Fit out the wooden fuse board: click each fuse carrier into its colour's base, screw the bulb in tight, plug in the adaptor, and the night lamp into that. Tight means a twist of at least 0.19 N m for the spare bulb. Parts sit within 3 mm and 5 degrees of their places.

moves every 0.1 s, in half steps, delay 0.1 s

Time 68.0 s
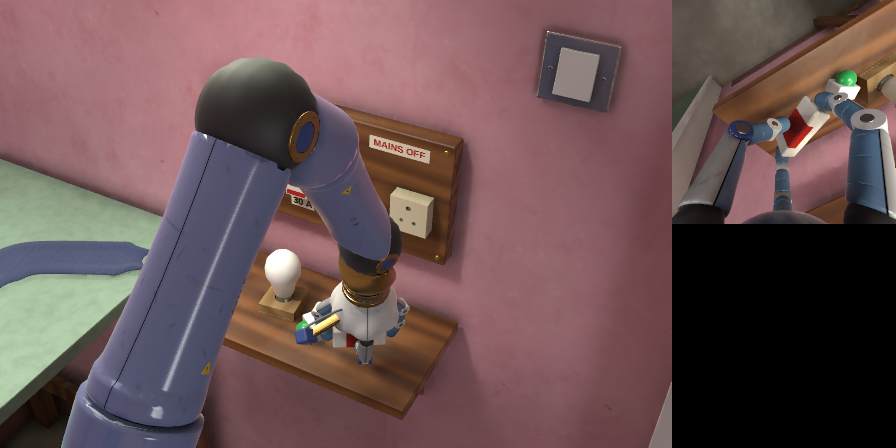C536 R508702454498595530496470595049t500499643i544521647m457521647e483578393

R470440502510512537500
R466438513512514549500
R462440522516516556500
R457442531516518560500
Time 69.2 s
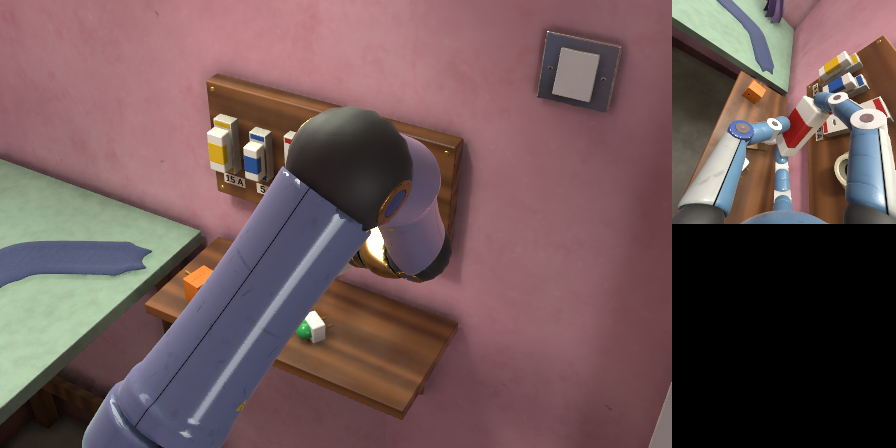C536 R479669475433536565563480575049t500499643i544520647m457521647e501584383

R482478553515518552500
R490482553511514543500
R498486551509510533500
R504492542506508521500
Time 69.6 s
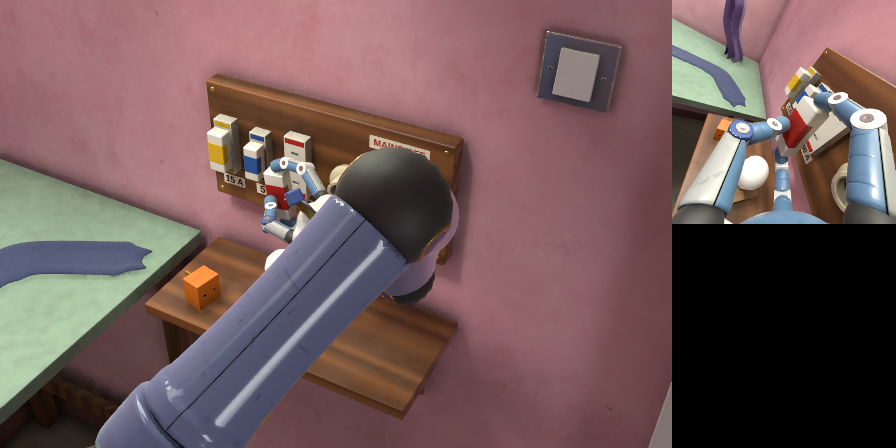C536 R476663487433508574574497567049t500499643i544520647m457521647e510595387

R506496529504504511500
R505498515
R504500507
R500498502500502500500
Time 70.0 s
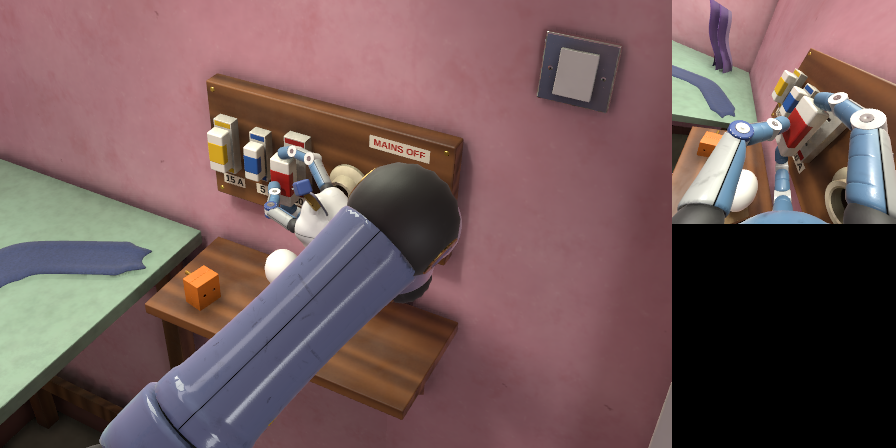C536 R477662492435501576576501565049t500499643i544520647m457521647e512601391

hold
hold
R500500500
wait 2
R503500504
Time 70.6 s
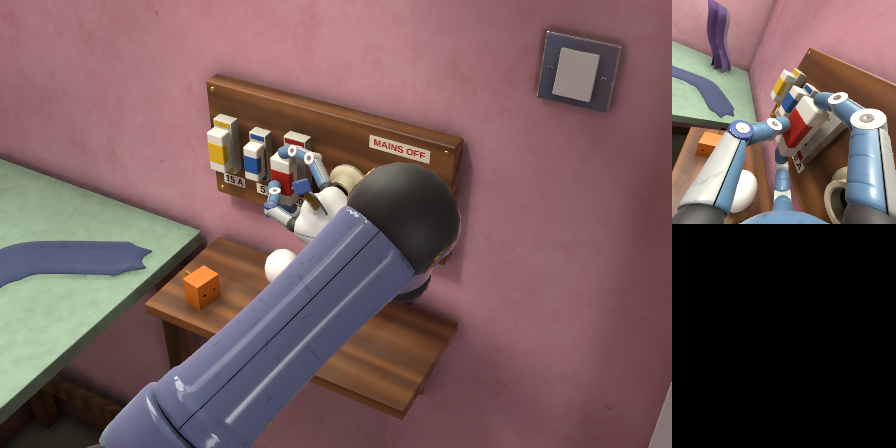C536 R477662492435501576576501565049t500499643i544520647m457521647e512601391

R505500505502500500500
R506500507
R504500507502502500500
R502500508
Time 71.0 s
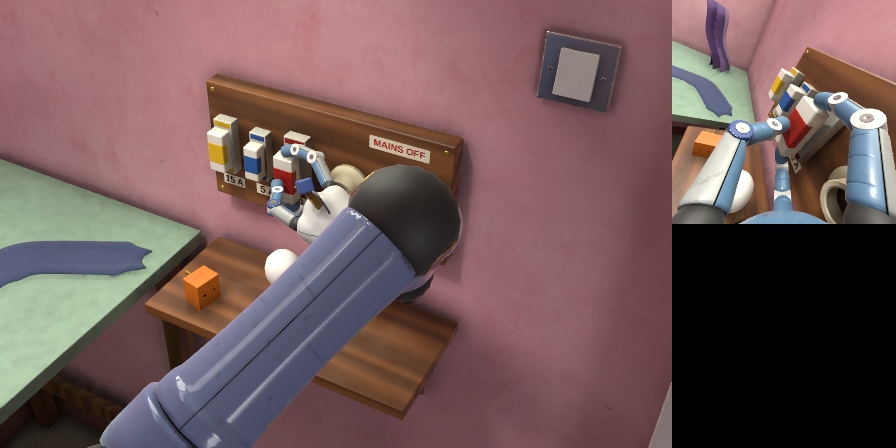C536 R478662493435500576576500565049t500499643i544520647m457521647e512602391

R502502508
R504500511
R507498513
R509498513
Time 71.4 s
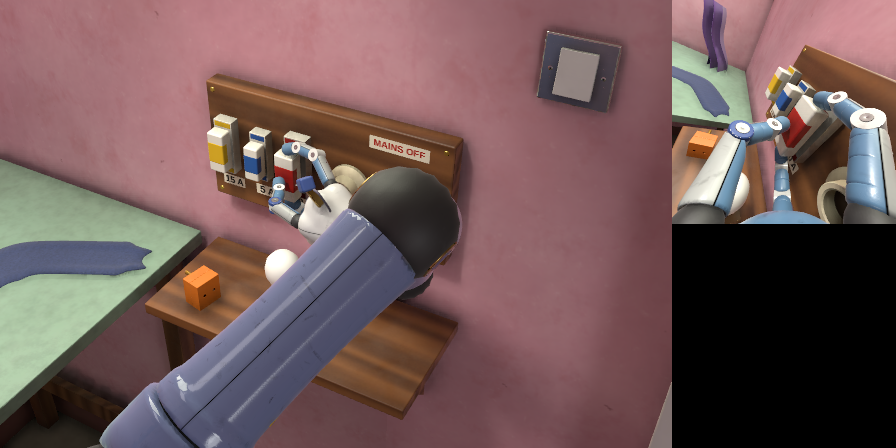C536 R479662495436500577577500564048t500499643i544519647m457519647e513603392

R506500511
R506500507
hold
hold
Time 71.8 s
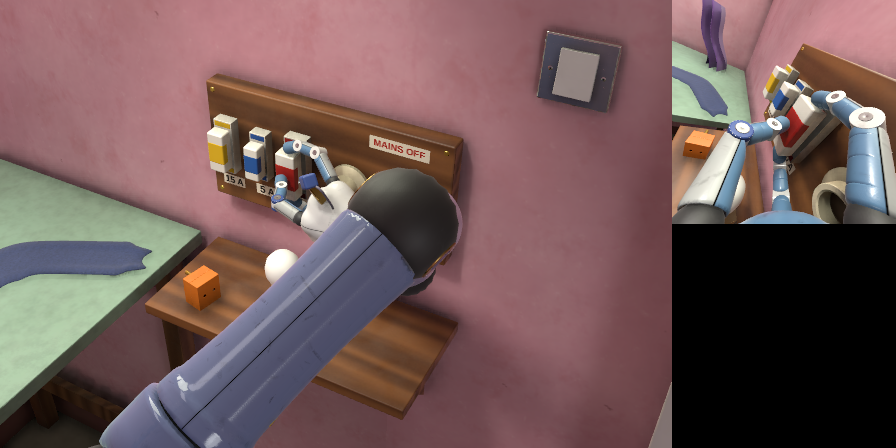C536 R479662496436500576576500564047t500499643i544517647m457517647e512604393

R503500505
hold
hold
R504500507
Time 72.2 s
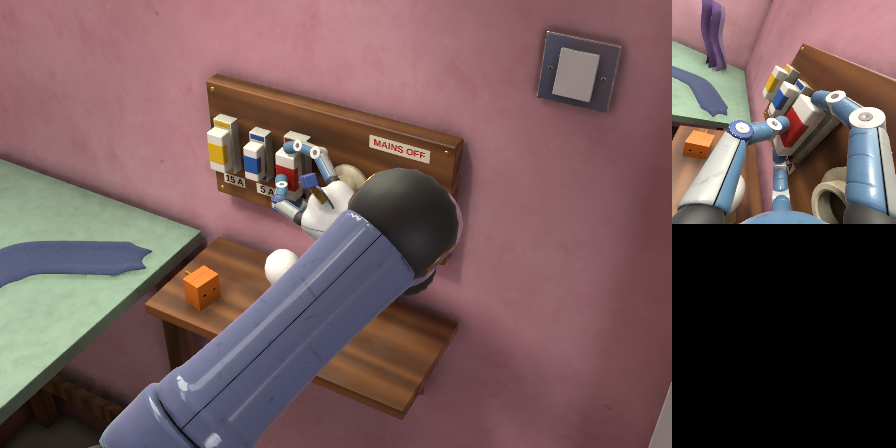C536 R479662496436500577577500564047t500499643i544517647m457517647e512604393

R506500509
R509500513t500499501
R509500516t500499502m515503499
R512500520i486503499
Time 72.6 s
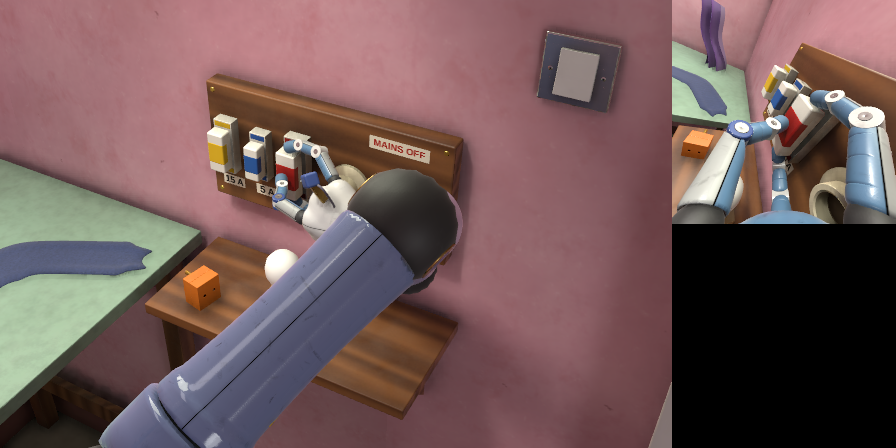C536 R480662497435500576576500565048t500497644i543515647m457515646e512604393

R513502522
R512502520
Rt500507495
R509502516t500512490
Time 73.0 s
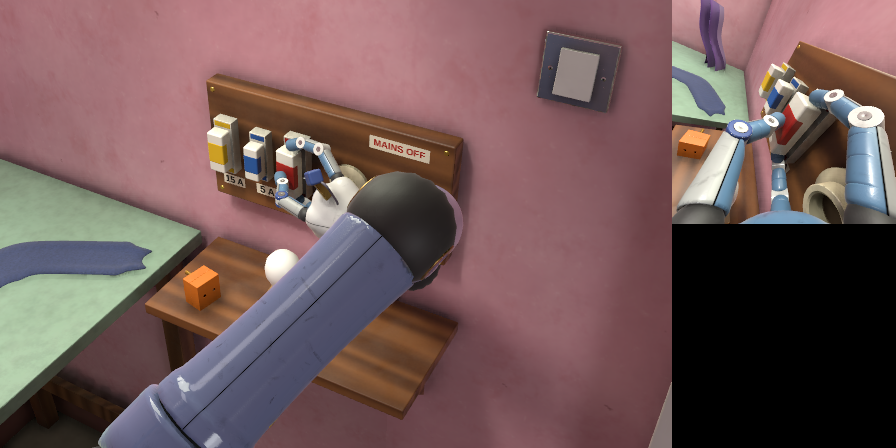C536 R481662499435500576576500565050t500493647i544514647m457514646e512606394

Rt500516487
R507502513t500519486
R504502509t500520487
R501502504
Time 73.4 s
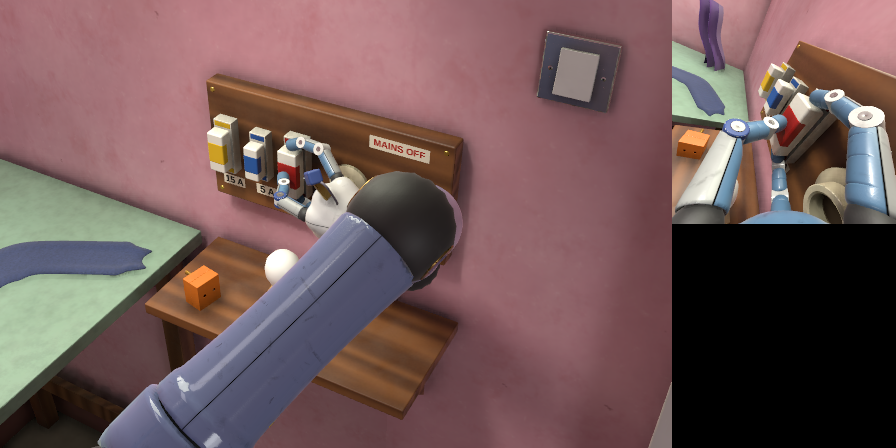C536 R481662499435500576576500565048t500496642i544515647m457515646e512605394

R500500498
R499500494
R498500492
R498500492
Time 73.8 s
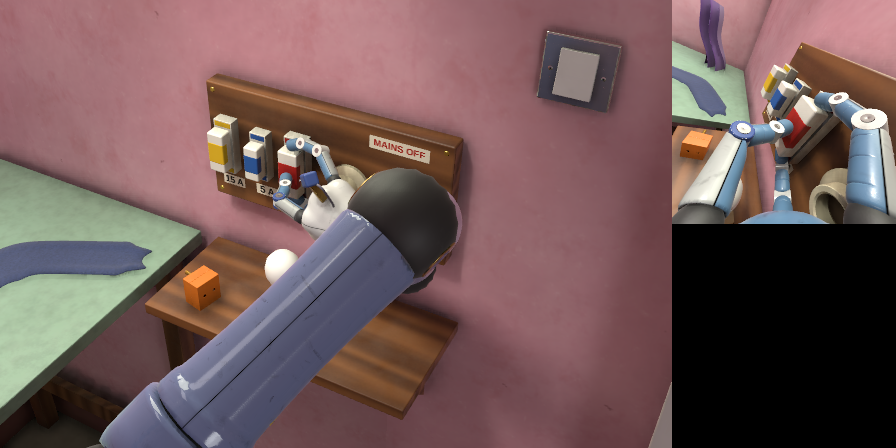C536 R479662497436500577577500564052t500504638i544522647m457522647e512604393

Rt500509493
R501500496t500506494i485494498m515495498
Rm515494498
Rm515493498
Rt500506495
Rt500489509i509505500m491505500
Rt500476514i515509499m485509499
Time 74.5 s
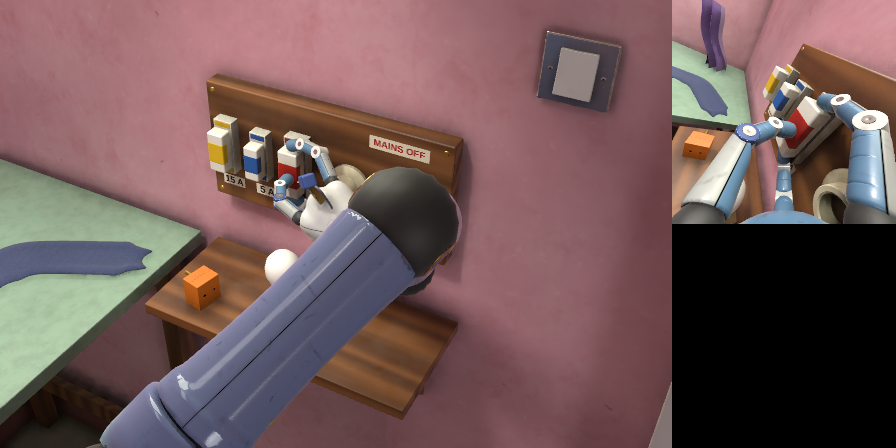C536 R479662497436500577577500564055t500507636i544524647m457524647e512604393

Rt500482509i517510498m483510498
Rt500488502i515510497m483511497
Rt500488501i506506498m489509497
R500500500t500488501i495499500m503500500
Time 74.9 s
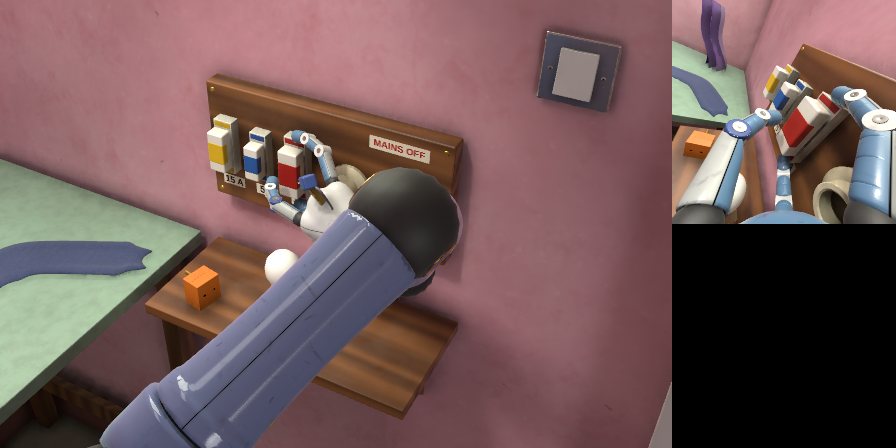C536 R479662496436500577577500564083t500488647i560533646m441534646e513603392

Rt500487500i491495501m510495501
Rt500487499i491495501m511493502
Rt500486499i492495501
Rt500484499i489494501m506496501
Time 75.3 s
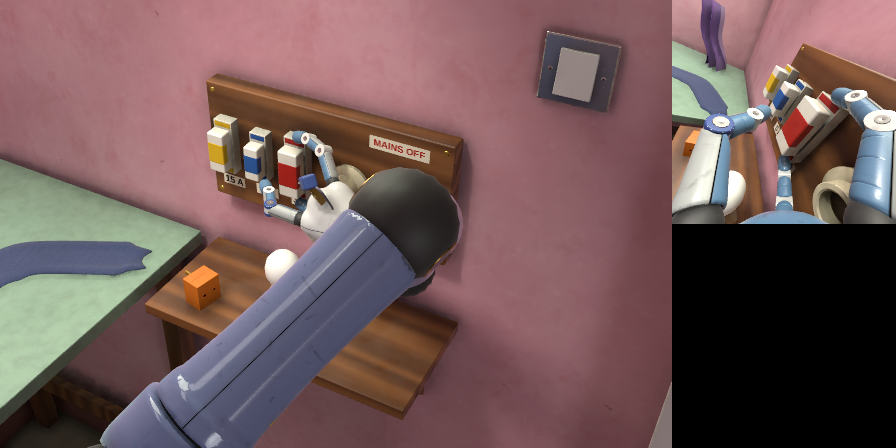C536 R479662496436500577577500564089t500472648i557532646m444533646e513603392

Rt500487500i486494502m508495501
Ri487497501m510495500
Rt500496500i498501501m509497500
R498498498500498500500i505505500m505501500
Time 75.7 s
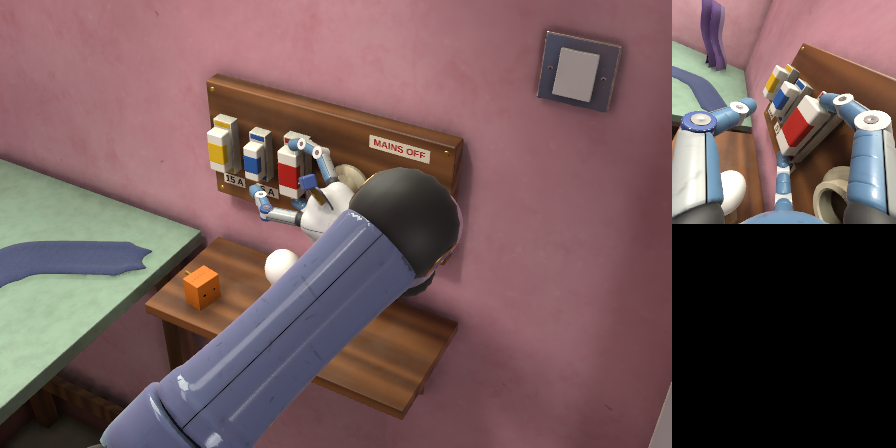C536 R479662496436500577577500564086t500456647i545526647m451527647e513603392

R490496492501494496500i512508498m497503500
R483492485504490489500i514508497m491505500
R477496478506482480500i508504498m486506499
R478504472509474474500i499498500m487505498
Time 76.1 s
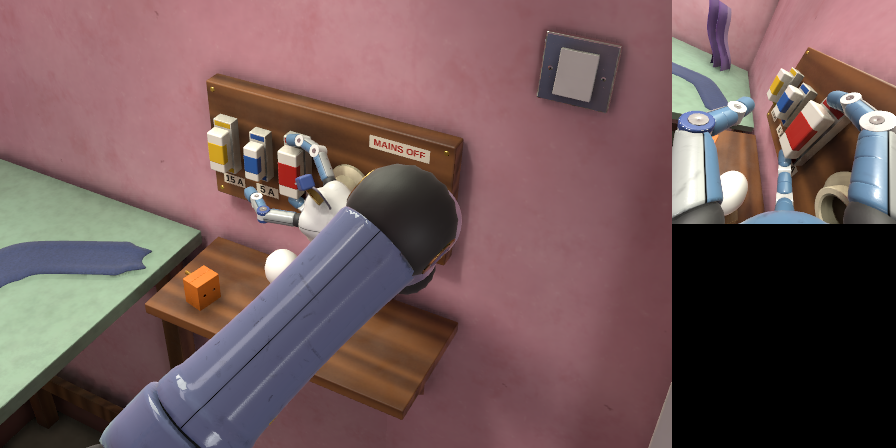C536 R477661495433502574574496567095t500454647i555533646m451529647e512602392

R480512471513466465500i495496501m497500499
R482516471514462460500t500501500m504498500
R484520473514460458500i497498501m507497501
R486522472514460456500
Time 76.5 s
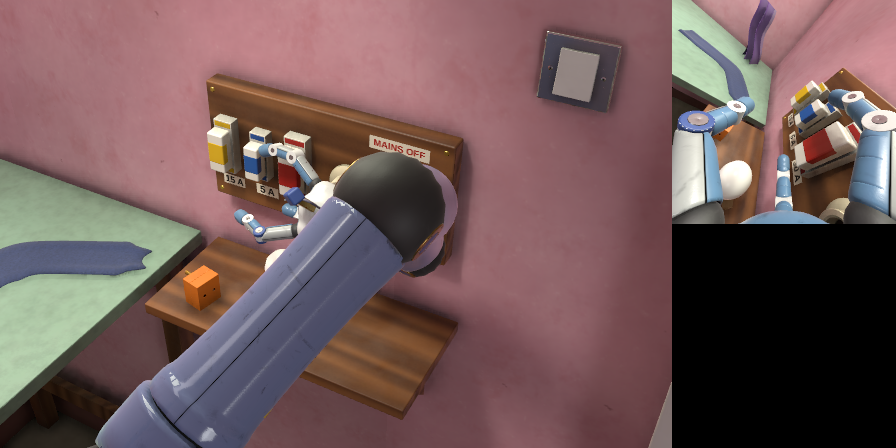C536 R473664488420513559554475580099t500454647i554531646m443532646e509600394

R488526472514460456500
R489526474514460456500
R489526476514460456500
R490526480514460456500
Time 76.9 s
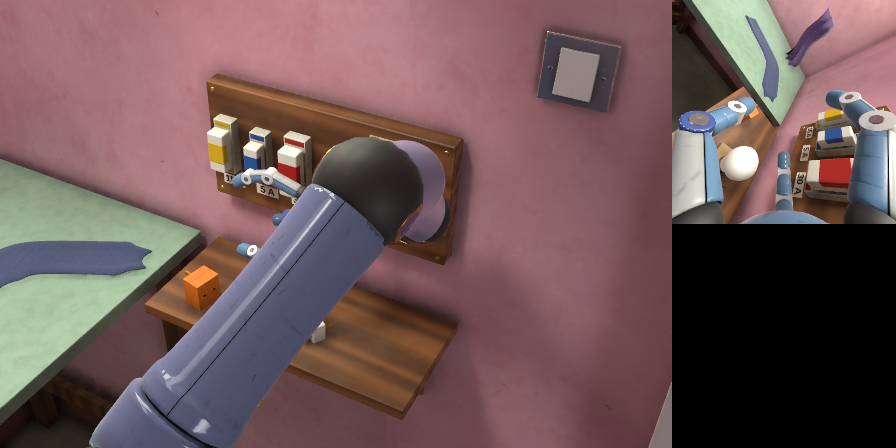C536 R471670481414535537518454587095t500455647i552530647m448530647e504598398

R490526482514460456500
R493526485514460456500
R496526489514460456500
R497524495514460456500
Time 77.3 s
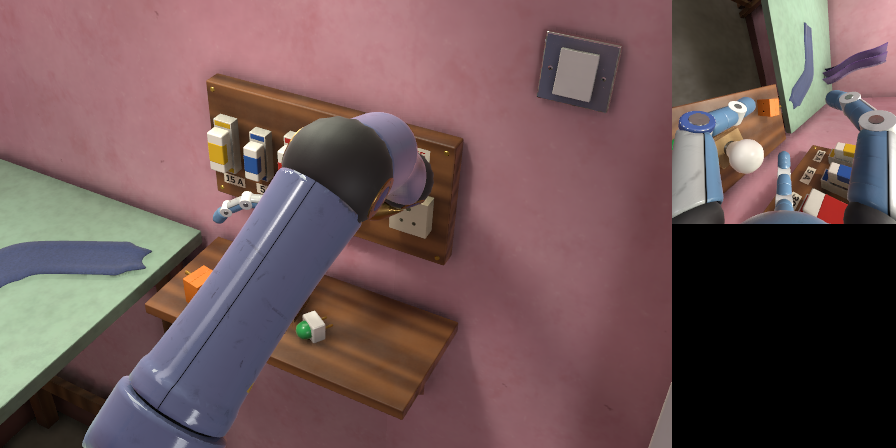C536 R469677477421558517478445581095t500455647i552530647m448530647e498595401

R500520498514460456500
R500518502514462456500
R503518505516462456500
R504516509516460456500
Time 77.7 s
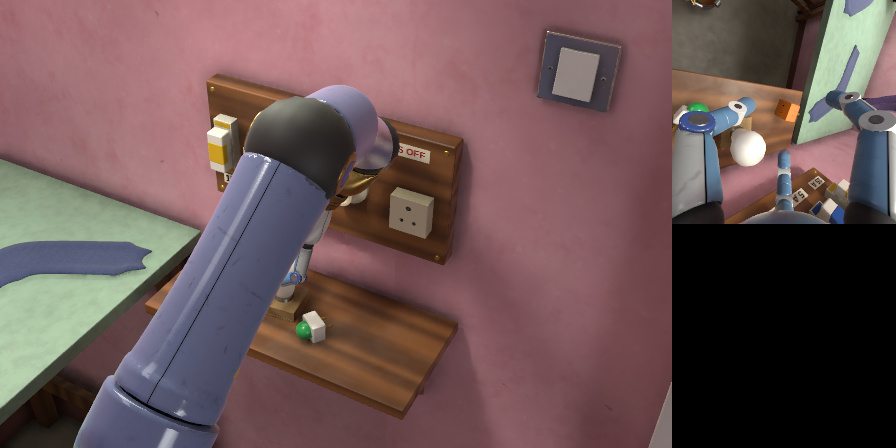C536 R470682476439579504440451563094t500455647i552530647m448530647e490592405

R505514513514460456500
R508510517514462456500
R510508518514462456500
R508506521516462456500e445484509
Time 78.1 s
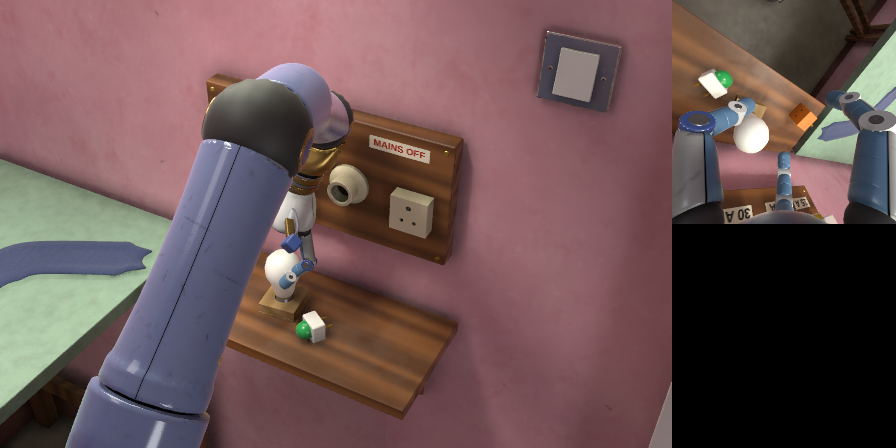C536 R473686479466594500412469537094t500455647i552530647m448530647e480590408

R509506525514464460500e447486509
R511504526513468463500e456492507
R516502529510474469500e469500508
R517498531507480476500
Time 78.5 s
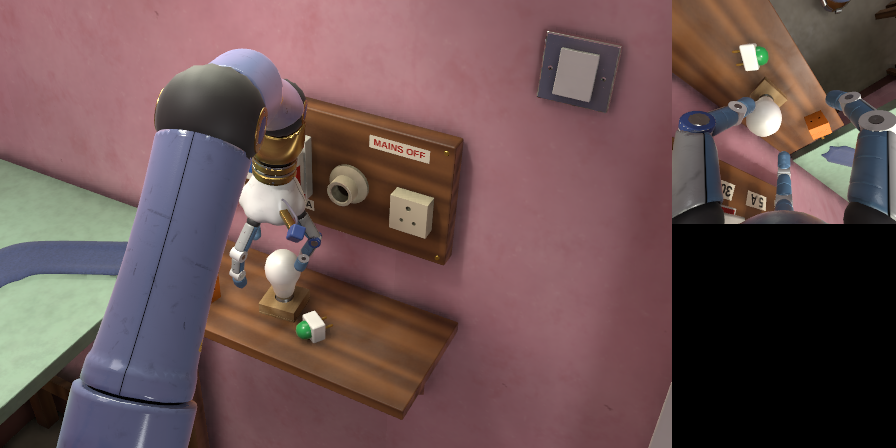C536 R476687484491599503401490512094t500455647i552530647m448530647e471587410

R516496529505488485500
R515496522
R509498513
R503498505
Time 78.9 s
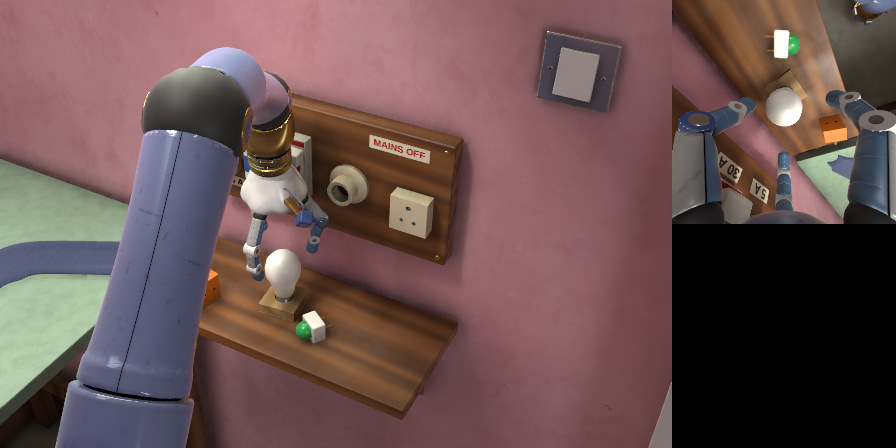C536 R480686491505600508400505499094t500455647i552530647m448530647e468589412

hold
hold
hold
R500508502i496498500m505497500
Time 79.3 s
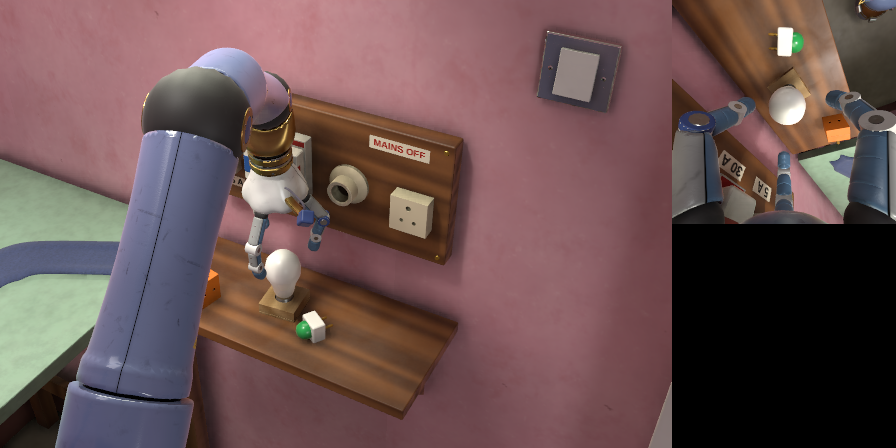C536 R480686491505599509400505500094t500455647i552530647m448530647e468589412

R500518502i491495500m509495500
R500532502i490495500m510494500
R500540502i490495500m509495500
R502538500t500507498i493496499m508496499
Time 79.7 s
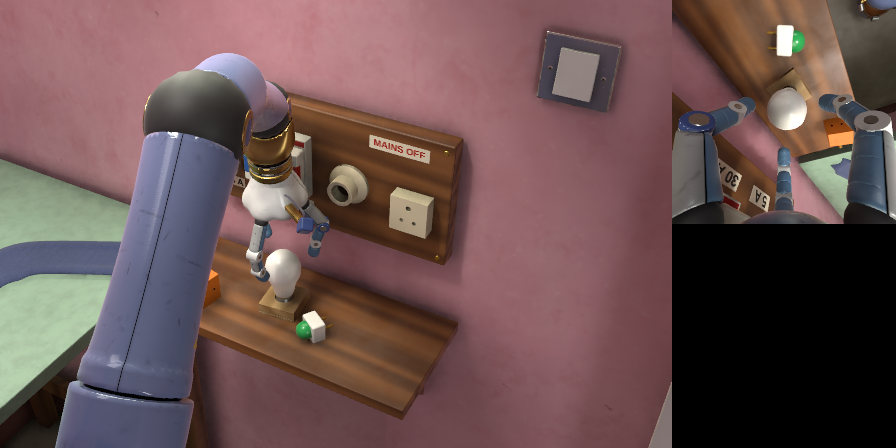C536 R480690491506599510400506500082t500455647i544525647m456525647e468590413

R502530500t500500499i499499500m501499500
R502522500i499499500m501499500
R502516502t500496501
hold
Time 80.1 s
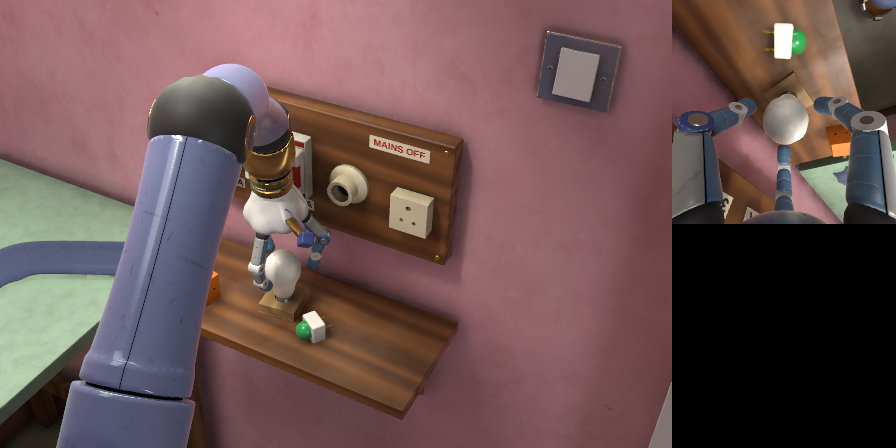C536 R480695491506599510400506500075t500456646i540523647m460523647e468593415

hold
hold
R500506500
R500508498
R500510498
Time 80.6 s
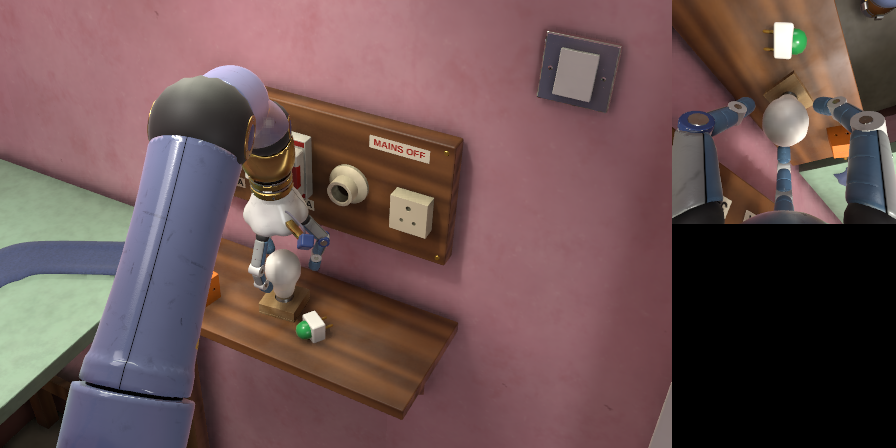C536 R480696491506599510400506500075t500455647i539523647m461523647e468593415

R500508498
hold
hold
hold
Rt500505500i496497500m504498500
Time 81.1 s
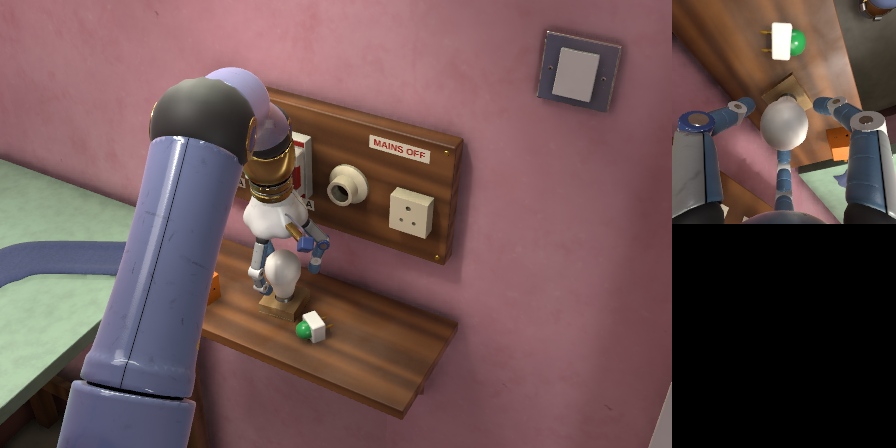C536 R480697491506599509400506500075t500455647i539523647m461523647e469593415

hold
Rt500505500i495497500m504498500
Rt500506500i495498500m504498500
Rt500506500i495498500m504498500
